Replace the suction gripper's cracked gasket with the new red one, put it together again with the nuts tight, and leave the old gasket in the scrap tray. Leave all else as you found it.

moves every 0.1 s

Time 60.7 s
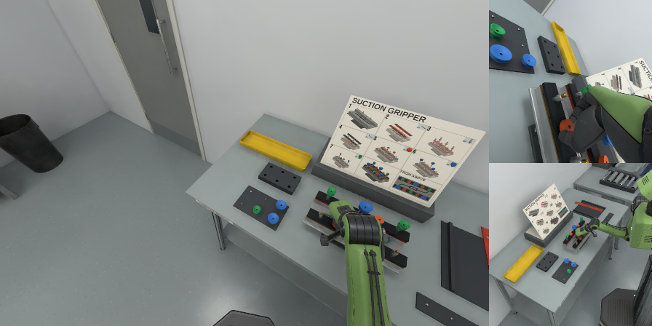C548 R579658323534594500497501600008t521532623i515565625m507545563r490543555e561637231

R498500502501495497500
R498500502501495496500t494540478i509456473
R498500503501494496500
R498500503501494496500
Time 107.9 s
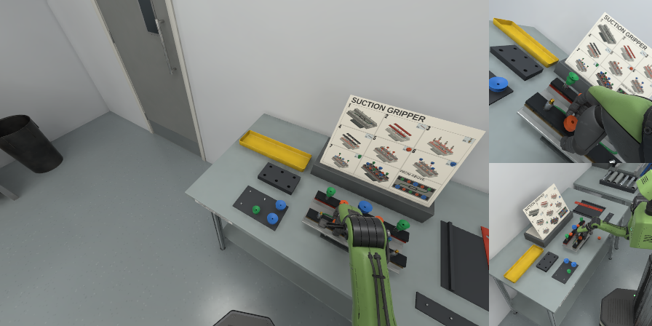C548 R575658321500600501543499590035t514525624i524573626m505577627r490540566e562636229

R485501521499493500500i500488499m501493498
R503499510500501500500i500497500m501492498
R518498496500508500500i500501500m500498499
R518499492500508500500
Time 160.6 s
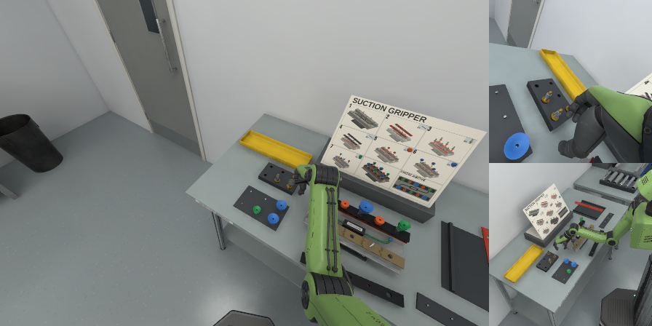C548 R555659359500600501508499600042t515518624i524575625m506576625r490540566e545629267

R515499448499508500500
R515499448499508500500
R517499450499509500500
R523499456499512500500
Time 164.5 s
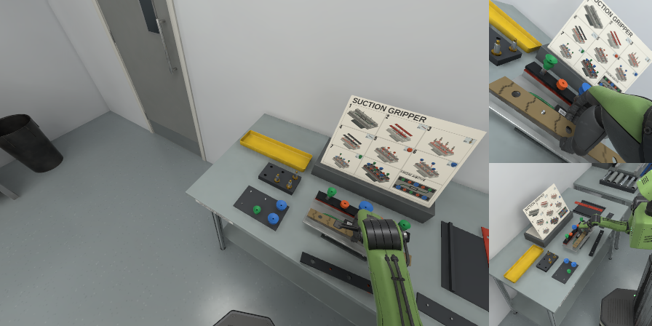C548 R591658315507600495556500583030t515524624i524569626m506569625r490542556e575633226

R500475500499500498500
R505471500499504499500r500501499
R511470501500510500500
R517474502501515501500
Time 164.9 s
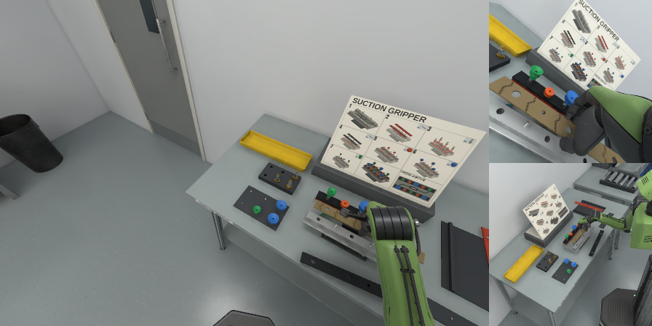C548 R594646316507600495563499578030t515524624i524569626m506569625r490543555e578631232

R519480502502517502500
R523486502502518502500
R526489502501518501500
R530494502500518501500
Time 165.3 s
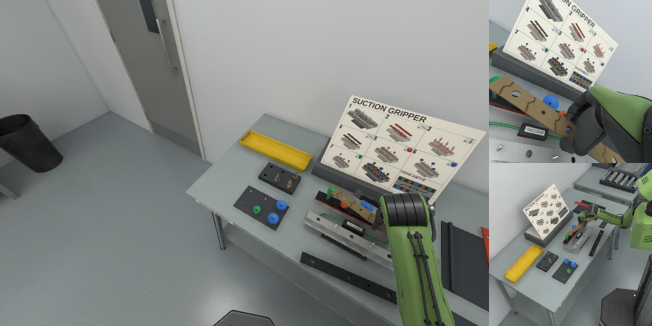C548 R603641317503600496581500559030t515524624i524569626m506569625r490543555e585627237

R534497502500519500500
R537499502500519500500
R539499502500518499500
R537500503500516499500
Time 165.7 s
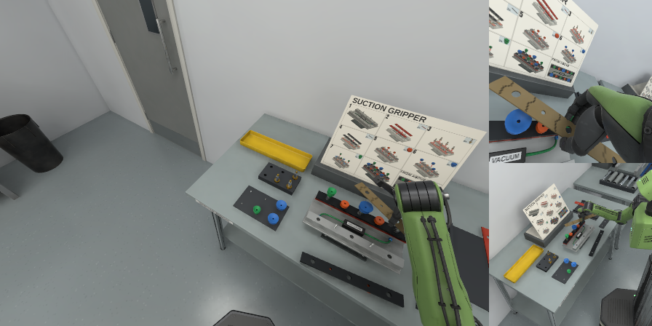C548 R618641318502600495593500536030t515524624i524569626m506569625r490543555e592622242

R534499502500515499500
R522499501500510500500
R510499500
hold
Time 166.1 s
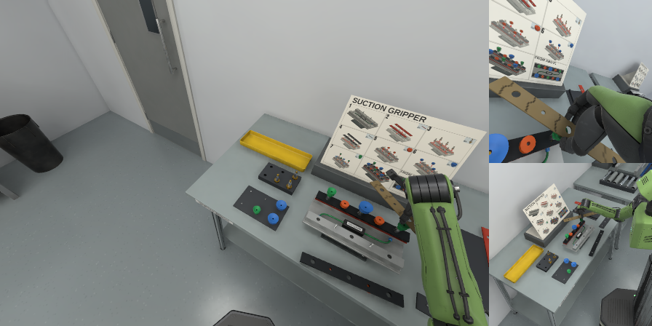C548 R626641318501600494597500525030t515524624i524569626m506569625r490543555e595619245

hold
hold
hold
B501500502
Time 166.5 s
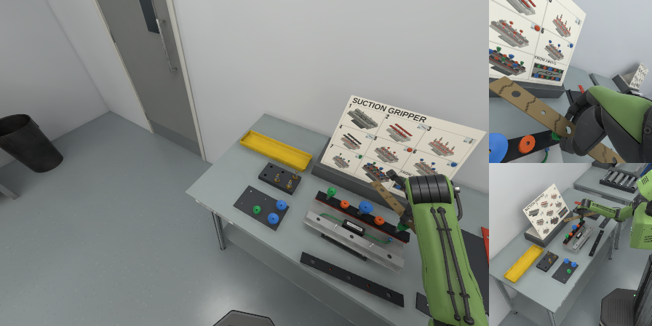C548 R626641318501600495597500525030t515524624i524569626m506569625r490543555e595619245

B504500509
B509500521
B515500535
B520501547
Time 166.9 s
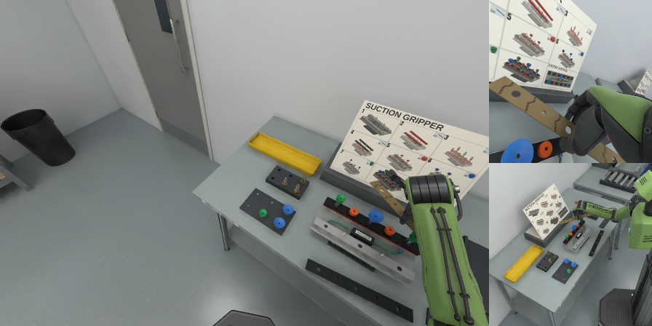C548 R626641319501600495597500525030t515524624i524569626m506569625r490543555e595619243

R499501503 B525501558
B529502567
R499499501 B532502573
B534502578
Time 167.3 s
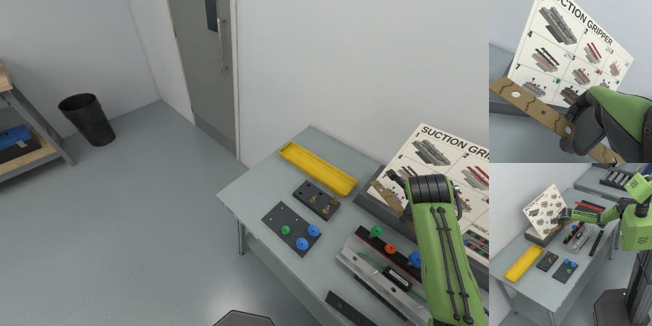C548 R626641319501600495597500525030t515524624i524569626m506569625r490543555e595619241

B536503580
R499500501 B536503583
B535503580
B533502575
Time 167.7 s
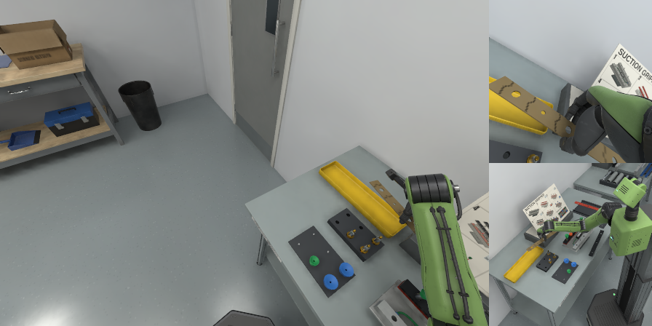C548 R626641318501600494597501525030t515524624i524569626m506569625r490543555e595619241

B531502569
R499499498 B527502562
B523502553
B518501540
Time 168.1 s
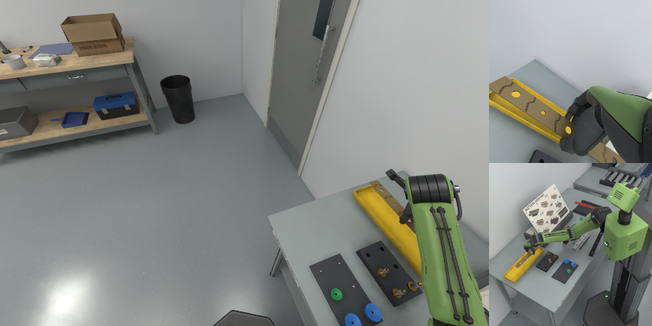C548 R626641318501600494597500525030t515524624i524569626m506569625r490543555e595619242

R500499498 B513501527
B507501515
R500499497
R500499498
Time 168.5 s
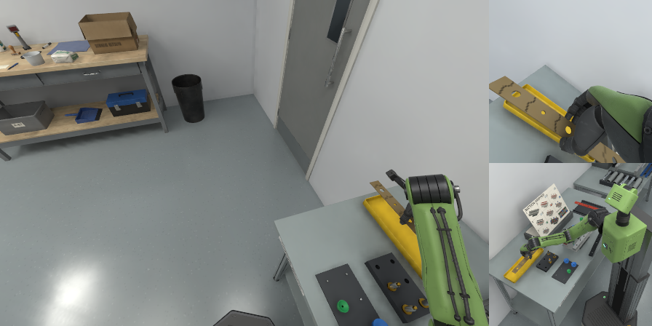C548 R626641318501600494597500525030t515524624i524569626m506569625r490543555e595619245

hold
hold
hold
hold
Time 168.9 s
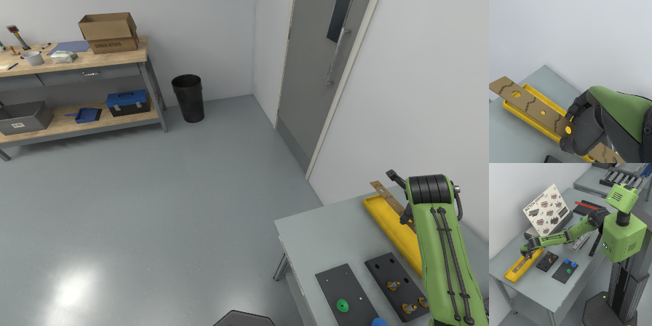C548 R626641318501600494597500525030t515524624i524569626m506569625r490543555e595619245

hold
hold
R512502501500505500500 B500500500
R525505502500509500500
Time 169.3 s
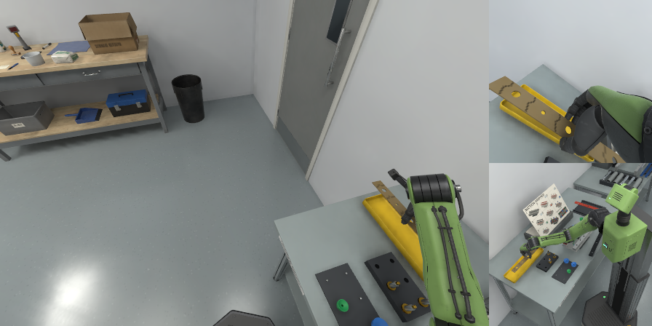C548 R629641319501600495598500521030t515524624i524569626m506569625r490543555e596618246

R535509502500510500500
R537513501500508499500
R533521501499502499500
R526530501498496499500
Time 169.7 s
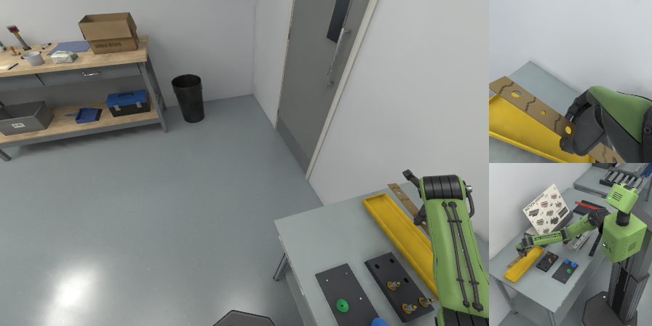C548 R643649319501600493599500514030t515524624i524569626m506569625r490543555e598615248

R520539501497489499500
R515545501496485499500
R512549500498485499500
R509549500500488500500
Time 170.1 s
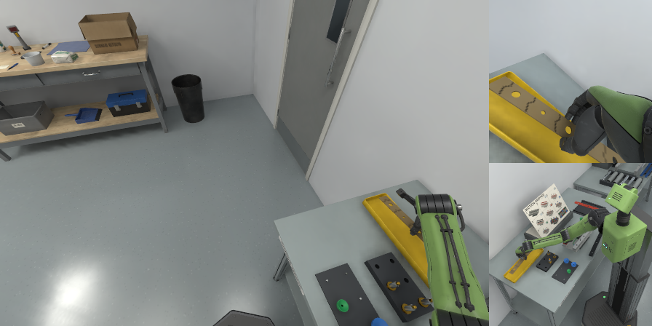C548 R649667320503599489595500531030t515524624i524569626m506569625r490543555e597617248

R505544499502493501500
R501536499504497501500
R499527499505499501500t500510497i500494498m499496499
R499519499
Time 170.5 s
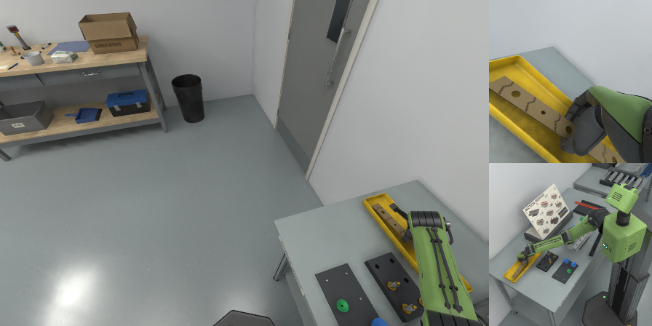C548 R650681320502600494594500535030t515524624i524568625m506569625r490543555e594619248

R500510499
R500504500501500500500
hold
hold
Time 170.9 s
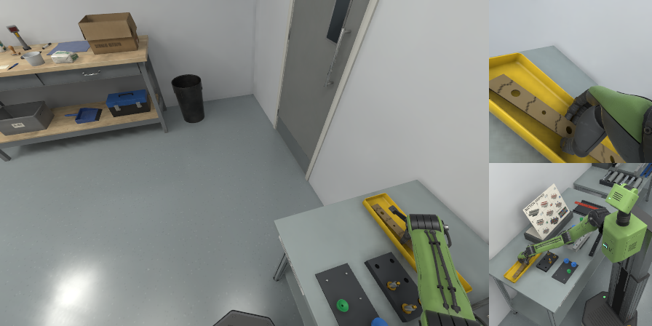C548 R650683320502600495594500535030t514524624i524568625m505569625r490543555e594619248

Rt501508499i499496500m500497500
Rt500503500i500499500m500499500
Rt500499500i500501500m500501500
Rt500498500i500502500m500502500
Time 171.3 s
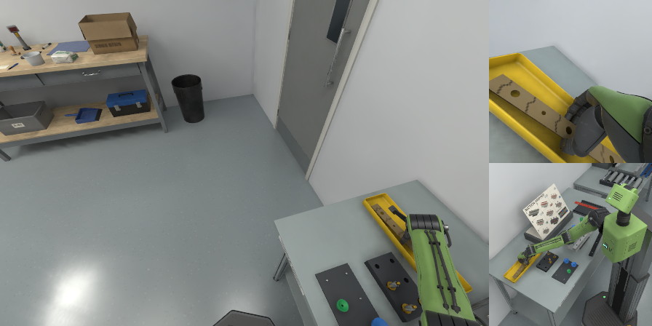C548 R650683320502600495594500535032t514522624i524568625m506570626r490543555e594619248

Ri500502500m500502500
Ri500502500
Ri500502500
Rt500501500i500503500
R500499500
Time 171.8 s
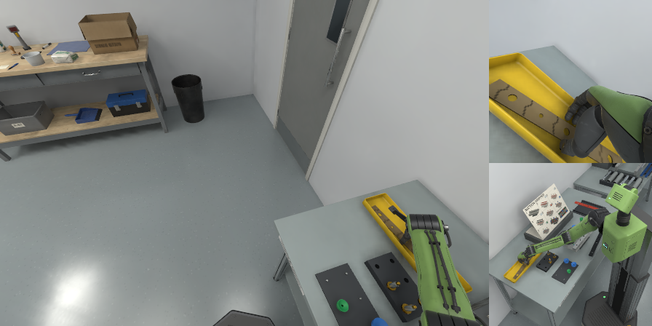C548 R650683320502600495594500535034t514522624i524570625m506572626r490543555e593619248

R500492500501503500500
R500482500502507500500i500502501m500501500r500499502
R500473500503512501500t501499500i500501500r500499505
R499466499503515501500i500501500r500497506
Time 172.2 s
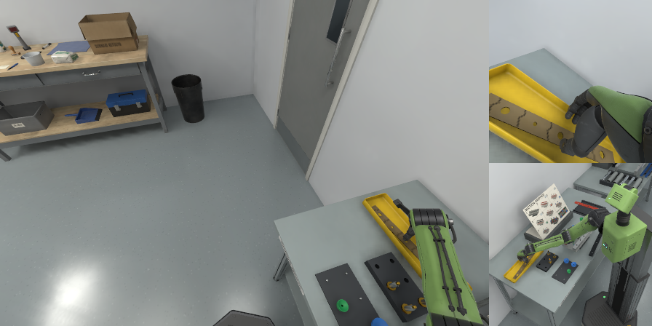C548 R650675320501600498597500524036t514522624i524573625m506572626r490542559e595619247

R498460500502516501500m501501500r500498506
R496456500502515501500r500499505
R493453501501513500500r500500504
R490453501500510500500
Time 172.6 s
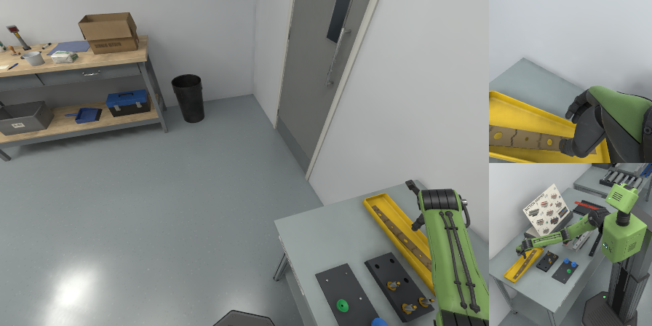C548 R648656320500600501600500504037t515521624i524573625m507573626r490540565e598616247

R485457501
R481462502
R478472502499498501500
R479480502499496501500
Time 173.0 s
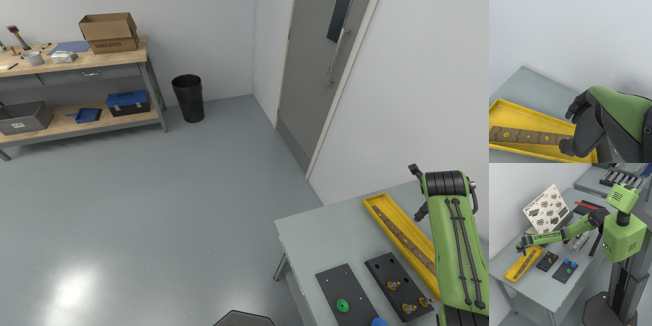C548 R640642320500600500600500503037t515521624i524573625m507573626r490540566e599614249

R486490501
R494497501500499500500
hold
R500500501
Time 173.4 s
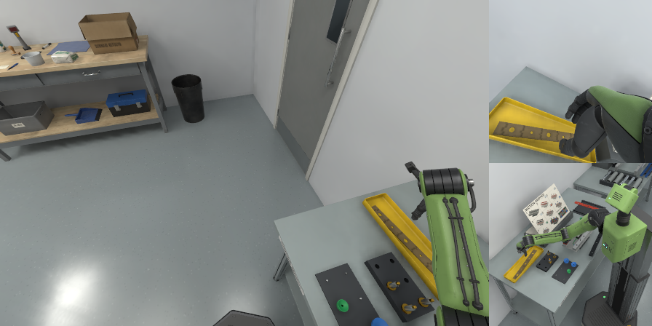C548 R638641320500600500600500504037t515521624i524573625m507573626r490540566e598615249

hold
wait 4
Rt500498501i499502501m500499499
Rt500491502i498510502m499491495
Rt500480502i495521502m498475477
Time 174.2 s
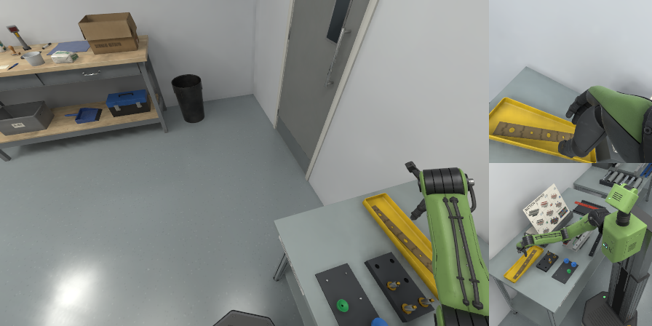C548 R638641321500600500600500504043t515515625i523580627m505567622r490540566e598615249

Rt500473499i495527498m499474462
Rt501476497i494521496m503482459
Rt500486497i495511496m502494473
Rm500498490
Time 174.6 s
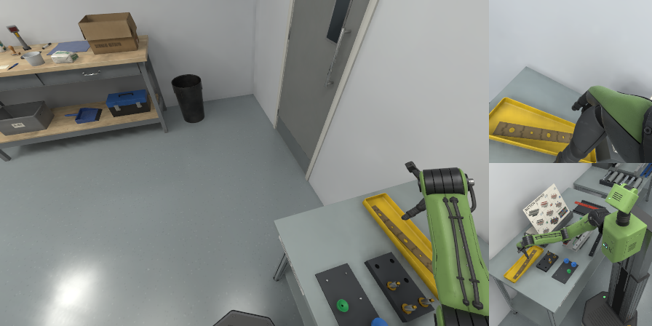C548 R638641321500600500600500504068t515489623i516602625m506543577r490540566e598615249

Rm500500495
Rt500499500
B498500503
B492500512
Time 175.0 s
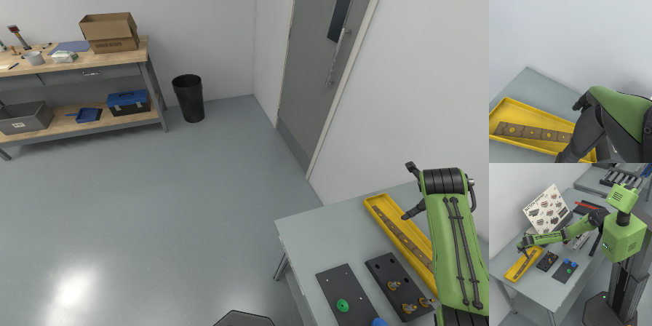C548 R638641320500600500600500504070t515488623i515602625m506544574r490540566e598615249

B483500527
R498498500 B474499544
B465498558
R498498500500499500500 B459497568
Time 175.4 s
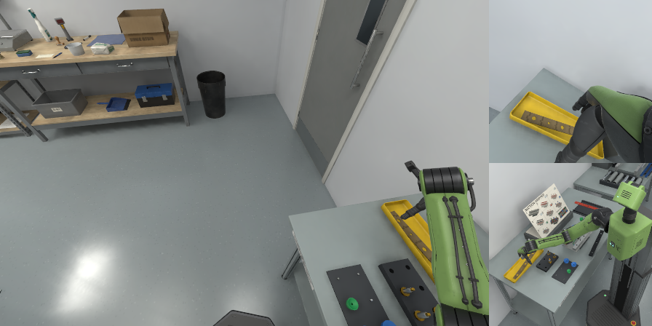C548 R637641321500600500600500505070t515488623i515602625m506543574r490540566e599615249

B454497573
B452497576
R500500499 B452497576
B455497573
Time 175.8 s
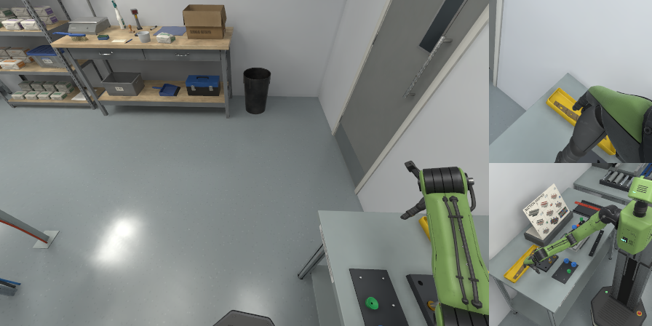C548 R637640321500600500600500505070t515488623i515602625m506543574r490540566e600615250

B459497566
B466498555
R501501501 B474498542
B483499526
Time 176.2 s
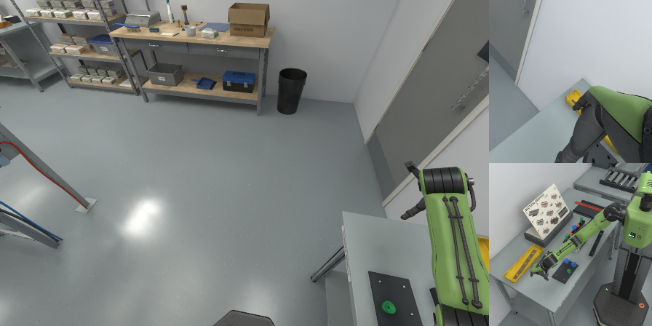C548 R638640321500600500600500505070t515488623i515602625m506543574r490540566e599615250

R501502501500501500500 B491499510
R501501501 B494499495
B489500482
B479500468
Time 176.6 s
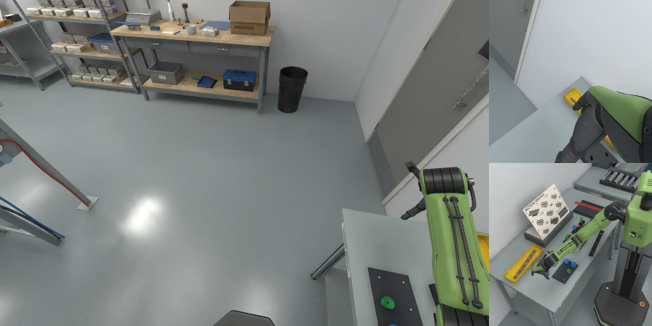C548 R638641320500600500600500504070t515488623i515602625m506543574r490540566e598614250

R500499496 B469501456
R500498494 B461501445
B455502435
B450503427
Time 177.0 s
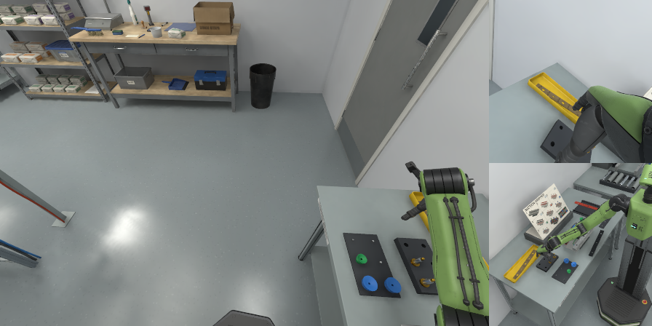C548 R638641320500600500600500504070t515488623i515602625m506543574r490540566e598615255

B445504421
R500499499 B442504418
B441504417
R499498498 B442504418
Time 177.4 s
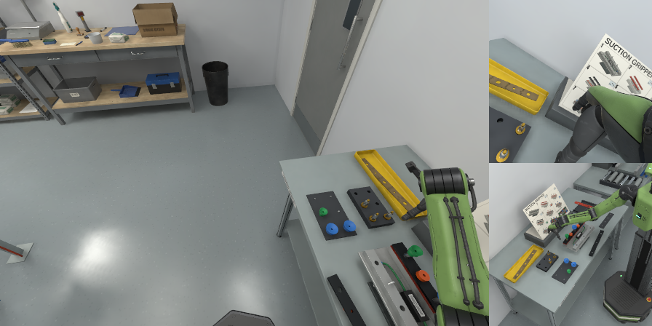C548 R638641321500600500600500504070t515488623i515602625m506543574r490540566e597615256

B444504420
B448504425
B452504432
B459503443
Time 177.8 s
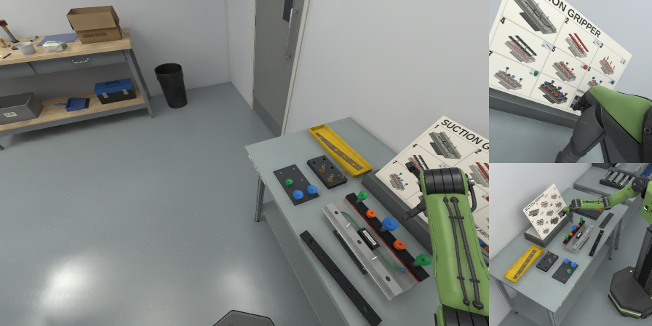C548 R638641321500600500600500504070t515488623i515602625m506543574r490540566e598615254

R499500501 B466502455
B475501467
B484501479
B494501490
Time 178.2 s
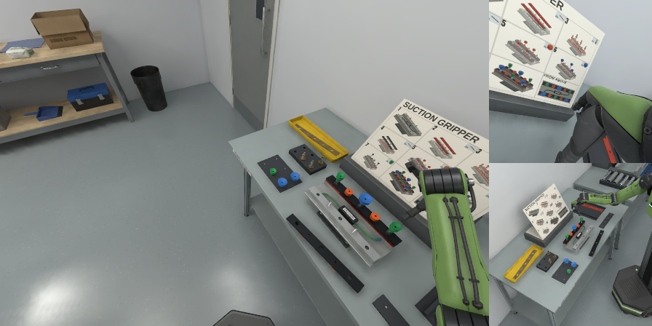C548 R638640321500600500600500504070t515488623i515602625m506543574r490540566e598615251

R500501503 B503501490
B513501478
B523500459
R501501500 B531499443
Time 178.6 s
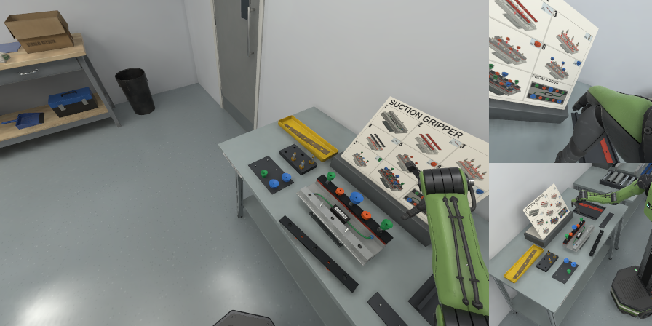C548 R638640321500600500600500504070t515488623i515602625m506543574r490540566e598615250

R502501500 B536498432
B539498427
B541498425
B539498427
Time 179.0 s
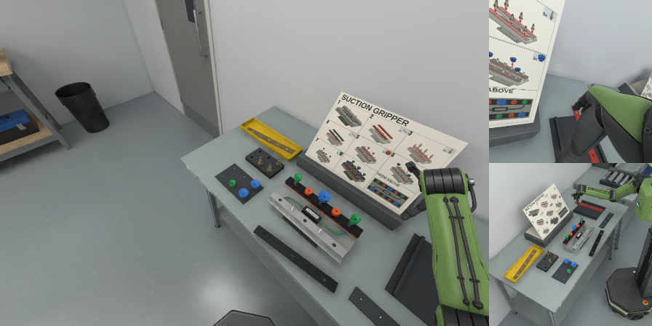C548 R638641321500600500600500504070t515488623i515602625m506543574r490540566e597615250

R500500499 B535498433
B529498444
R500499498 B522499459
B512500477
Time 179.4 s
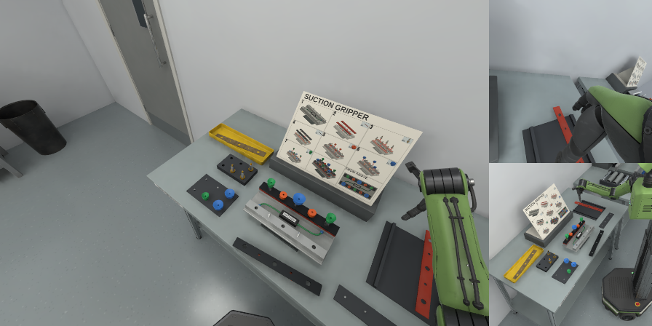C548 R638641320500600500600500504070t515488623i515602625m506543574r490540566e598615249

R498498500
hold
hold
R500500500
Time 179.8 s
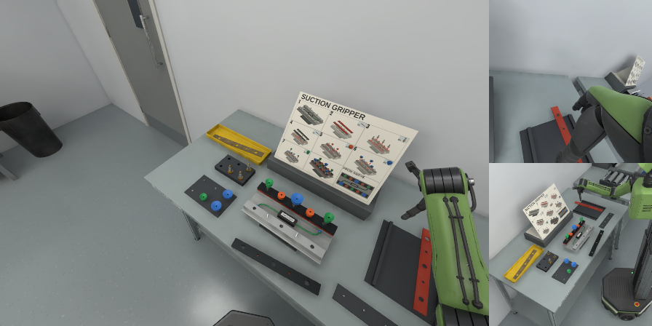C548 R638640321500600500600500504070t515488623i515602625m506543574r490540566e599615250

hold
hold
hold
hold
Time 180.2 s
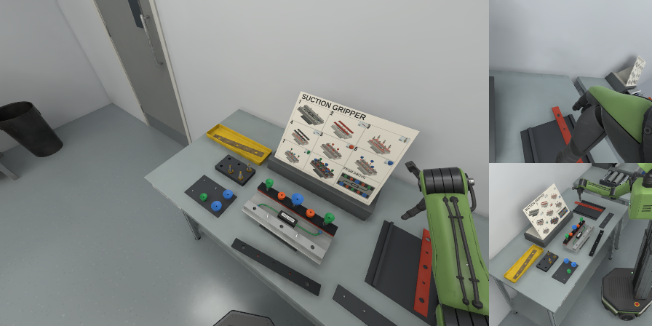C548 R638641321500600500600500504070t515488623i515602625m506543574r490540566e598615250

R503500495500504500500
R506500491500508500500
R508500488500510500500
R508499488500511500500
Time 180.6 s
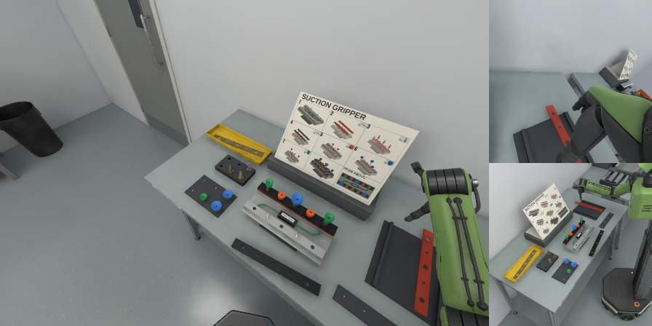C548 R640641317500600500600500494070t515488623i515602625m506543574r490540566e599614249

R507499489500510500500
R505499491500508500500
R503500494500505500500
hold
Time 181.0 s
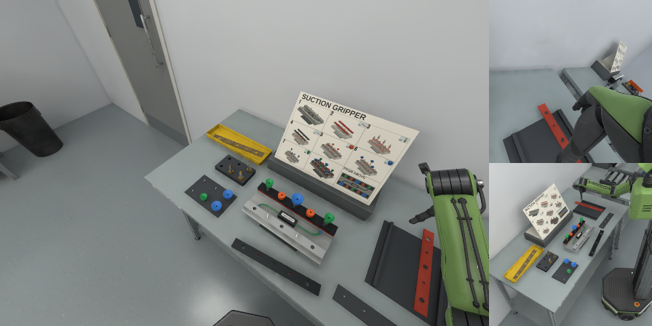C548 R642640314500600500599500483070t515488623i515602625m506543574r490540566e601613248

hold
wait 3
B499500504
B496500516
B493500528
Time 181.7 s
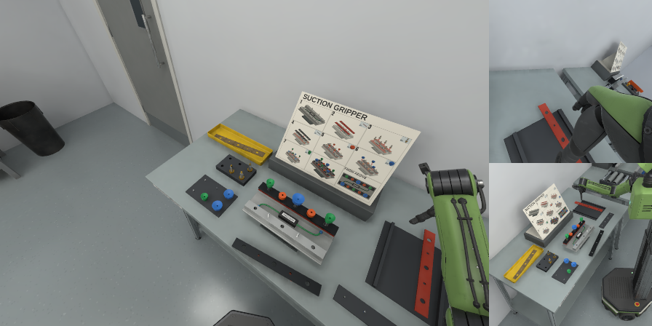C548 R642641314500600500599500483070t515488623i515602625m506543574r490540566e601613248

R499499500 B493500531
B496500519
hold
hold
